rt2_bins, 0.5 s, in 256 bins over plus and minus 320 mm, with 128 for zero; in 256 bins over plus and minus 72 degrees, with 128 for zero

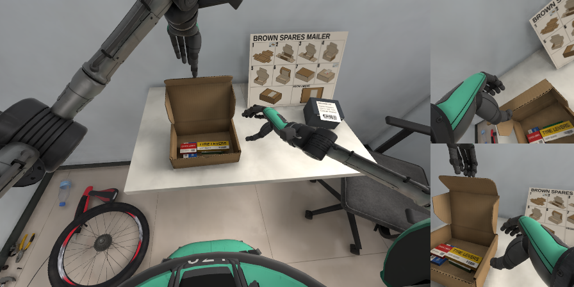R 487 -154 123, 32 61 -73, 92 -2 39, 70, tips 15 4 125, 21 89 126, 4 89 126, -12 90 121, -27 88 110. L 578 11 291, 2 1 -100, -100 -3 -2, 50, tips 15 -14 124, 21 -79 125, 4 -79 125, -13 -80 122, -27 -82 109. Base. Head -5 48. Camera 118 -8 535, 59 -6 -80, -9 -100 1

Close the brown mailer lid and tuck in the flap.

0 128 138 120 128 128 128 69 128 128 128 128 128 128 128 128 128 128 128 128 128 128 128 132 128 115 127 143 128 122 128 128 128 128 128 128 128 128 128 128 128 128 128 128 128 128 128 128 128 128
